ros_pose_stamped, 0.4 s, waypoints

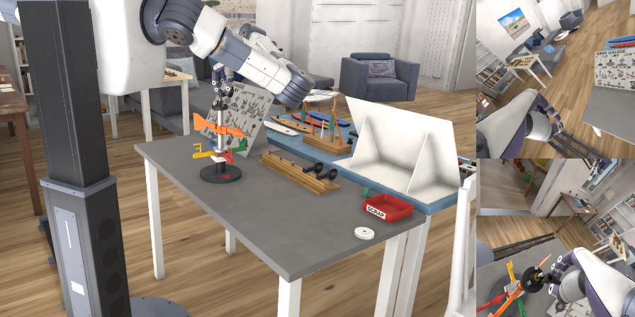R 465 -105 317, 1 1 -100, 4 100 1, 10, tips 15 34 124, 23 59 125, 6 58 125, -10 42 56, -22 42 51. L 419 402 513, 5 -13 -99, -94 -35 0, 0, tips 15 -38 125, 16 -56 126, 6 -44 74, -10 -40 66, -22 -39 59. Base. Camera -754 -812 598, 82 44 -36, 47 -88 0
right_pose: {position: {x: 0.4646, y: -0.1046, z: 0.3165}, orientation: {x: 0.019, y: 1.000, z: 0.006, w: 0.005}}
right_gripper: {position: 0.0099}
right_thumb: {thumb_x: 0.0148, thumb_y: 0.0336, thumb_z: 0.1241}
right_index: {index_x: 0.0234, index_y: 0.0591, index_z: 0.1253}
right_middle: {middle_x: 0.0065, middle_y: 0.0579, middle_z: 0.1250}
right_ring: {ring_x: -0.0099, ring_y: 0.0421, ring_z: 0.0562}
right_little: {little_x: -0.0216, little_y: 0.0415, little_z: 0.0512}
left_pose: {position: {x: 0.4187, y: 0.4022, z: 0.5126}, orientation: {x: 0.819, y: -0.570, z: 0.059, w: 0.040}}
left_gripper: {position: 0.0000}
left_thumb: {thumb_x: 0.0151, thumb_y: -0.0383, thumb_z: 0.1246}
left_index: {index_x: 0.0160, index_y: -0.0557, index_z: 0.1258}
left_middle: {middle_x: 0.0063, middle_y: -0.0435, middle_z: 0.0744}
left_ring: {ring_x: -0.0096, ring_y: -0.0404, ring_z: 0.0662}
left_little: {little_x: -0.0216, little_y: -0.0394, little_z: 0.0590}
base: {forward: 0.0000, left: 0.0000, turn_left: 0.000}

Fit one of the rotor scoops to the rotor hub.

right_pose: {position: {x: 0.4644, y: -0.1042, z: 0.3089}, orientation: {x: 0.019, y: 1.000, z: 0.008, w: 0.005}}
right_gripper: {position: 0.0000}
right_thumb: {thumb_x: 0.0172, thumb_y: 0.0476, thumb_z: 0.1199}
right_index: {index_x: 0.0220, index_y: 0.0509, index_z: 0.1226}
right_middle: {middle_x: 0.0060, middle_y: 0.0516, middle_z: 0.1223}
right_ring: {ring_x: -0.0100, ring_y: 0.0423, ring_z: 0.0559}
right_little: {little_x: -0.0209, little_y: 0.0407, little_z: 0.0520}
left_pose: {position: {x: 0.4187, y: 0.4017, z: 0.5128}, orientation: {x: 0.819, y: -0.570, z: 0.059, w: 0.040}}
left_gripper: {position: 0.0004}
left_thumb: {thumb_x: 0.0145, thumb_y: -0.0386, thumb_z: 0.1244}
left_index: {index_x: 0.0158, index_y: -0.0558, index_z: 0.1258}
left_middle: {middle_x: 0.0063, middle_y: -0.0436, middle_z: 0.0746}
left_ring: {ring_x: -0.0097, ring_y: -0.0408, ring_z: 0.0655}
left_little: {little_x: -0.0213, little_y: -0.0393, little_z: 0.0593}
